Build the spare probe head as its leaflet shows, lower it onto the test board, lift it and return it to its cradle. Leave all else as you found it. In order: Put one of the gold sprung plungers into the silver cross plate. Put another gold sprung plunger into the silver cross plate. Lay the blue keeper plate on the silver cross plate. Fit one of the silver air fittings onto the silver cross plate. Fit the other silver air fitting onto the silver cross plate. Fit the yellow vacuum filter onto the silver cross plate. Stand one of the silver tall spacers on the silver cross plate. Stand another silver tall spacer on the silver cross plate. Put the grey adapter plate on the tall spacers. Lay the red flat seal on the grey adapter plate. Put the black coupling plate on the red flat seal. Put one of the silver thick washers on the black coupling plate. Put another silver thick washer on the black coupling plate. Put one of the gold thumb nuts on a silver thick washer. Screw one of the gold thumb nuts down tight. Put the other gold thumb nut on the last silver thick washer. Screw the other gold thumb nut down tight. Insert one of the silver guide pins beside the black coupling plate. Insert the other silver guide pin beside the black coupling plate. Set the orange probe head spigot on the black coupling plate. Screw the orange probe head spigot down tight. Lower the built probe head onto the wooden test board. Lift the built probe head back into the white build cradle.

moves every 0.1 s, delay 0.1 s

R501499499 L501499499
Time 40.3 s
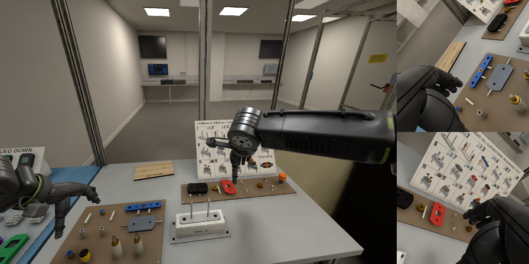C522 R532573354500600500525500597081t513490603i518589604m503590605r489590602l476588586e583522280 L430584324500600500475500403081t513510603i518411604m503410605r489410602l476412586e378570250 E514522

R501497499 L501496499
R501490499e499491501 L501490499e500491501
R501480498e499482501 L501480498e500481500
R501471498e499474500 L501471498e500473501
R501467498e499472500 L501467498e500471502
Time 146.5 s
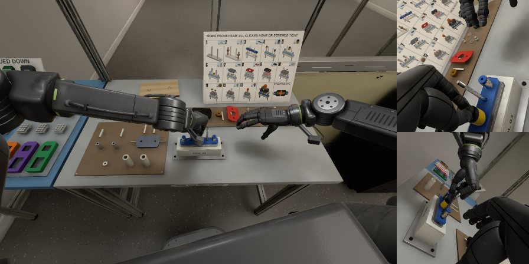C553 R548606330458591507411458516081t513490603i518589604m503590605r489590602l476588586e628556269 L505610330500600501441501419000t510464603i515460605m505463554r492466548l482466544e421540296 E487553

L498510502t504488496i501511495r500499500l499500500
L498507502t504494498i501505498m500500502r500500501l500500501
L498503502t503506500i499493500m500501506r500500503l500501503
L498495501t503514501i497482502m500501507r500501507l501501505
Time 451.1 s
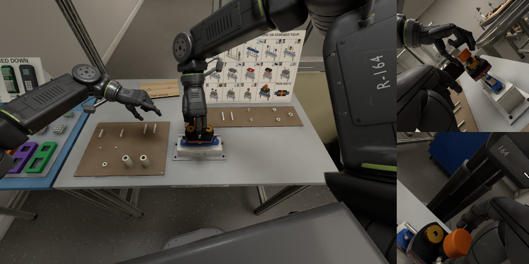C554 R505594328500600500510500401042t512512605i520566605m505566605r492534555l482533550e551512315 L463601342543590494411543512046t512501603i513421603m505464562r492467555l482468550e400565281 E487553

Rt500502500i500499500m500498500
Rt500505500i500495500m500495500
R500499499500501500500
R500499499500502500500t500505500i500495500m500495500
R500499499500504500500t500504500i500495500m500495500
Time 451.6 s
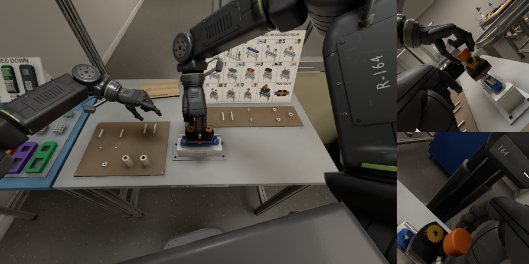C554 R505594328500600500510500400034t512516605i520562605m505562605r492534555l482533550e551512315 L463601342543590494411543512046t512501603i513421603m505464562r492467555l482468550e400565281 E487553

R501499499500507500500t500504500i500496500
R501499499500515500500t500501500i499500500m500499500e514505503
R501499499500525500500t501509498i499497499m500496498r500500499e527510505
R501500500500541500500t502517496i499493498m500493497r500500497l501500498e547516506
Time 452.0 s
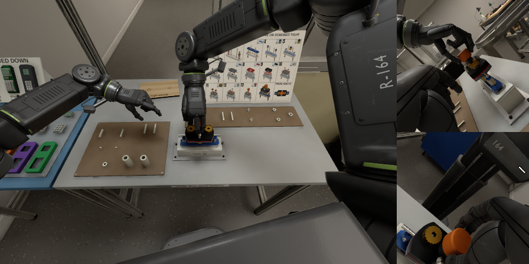C554 R505594328501600500500500400031t512517605i520560605m505560606r492534555l482533550e552513315 L463601342543590494411543512046t512501603i513421603m505464562r492467555l482468550e401565281 E487553

R502500499500556500500t503521494i499490498m499490497e564521503
R502500499501567500500m499491497e574523497
R502499499501572501500t503520494i499489498m499490497r500500498l500500498e575523490
R501499499500574501500t504520494r500500498e568518484
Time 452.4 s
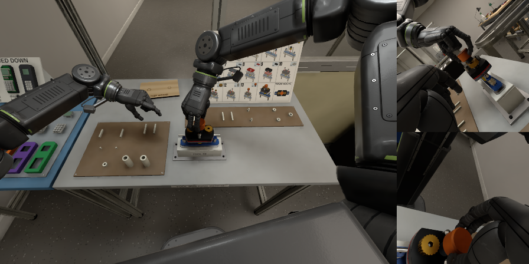C554 R505594328502600500443501418027t511520604i520560605m505559605r492534552l483533548e570517316 L463601342543590494411543512046t512501603i513421603m505464562r492467555l482468550e400564281 E487553

R501499499500574501500r500500498l500500498e555509480
R501499499500572501500r500500498l500500498e536491477
R500499498501569501500e504459474
R500499498501560502500i498488497r500500498l500501498e487451476
